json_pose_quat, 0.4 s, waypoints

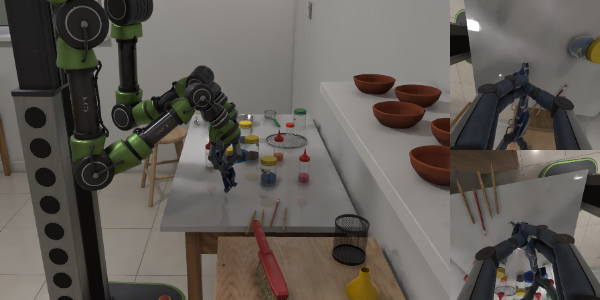R 410 -62 160, -1 14 -99, -100 2 2, 0, tips 0 -4 142, 12 7 144, -12 7 145. L 394 92 159, 1 -8 -100, 99 15 -1, 0, tips 0 2 141, 12 -3 143, -12 -5 144. Base. Camera 507 -1347 728, -7 93 -37, 100 7 -1
{"right": {"position": [0.410, -0.062, 0.160], "rotation": [0.044, -0.697, 0.713, 0.054], "gripper": 0.000, "thumb": [0.000, -0.004, 0.142], "index": [0.012, 0.007, 0.144], "middle": [-0.012, 0.007, 0.145]}, "left": {"position": [0.394, 0.092, 0.159], "rotation": [0.029, 0.653, 0.757, -0.028], "gripper": 0.000, "thumb": [0.000, 0.002, 0.141], "index": [0.012, -0.003, 0.143], "middle": [-0.012, -0.005, 0.144]}, "base": [0.000, 0.000, 0.000]}

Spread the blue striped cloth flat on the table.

{"right": {"position": [0.361, -0.068, 0.108], "rotation": [0.034, -0.707, 0.706, 0.038], "thumb": [0.000, 0.010, 0.134], "index": [0.012, -0.006, 0.138], "middle": [-0.012, -0.006, 0.139]}, "left": {"position": [0.348, 0.089, 0.108], "rotation": [0.020, 0.664, 0.748, -0.019], "thumb": [0.000, -0.010, 0.134], "index": [0.012, 0.006, 0.139], "middle": [-0.012, 0.006, 0.139]}}
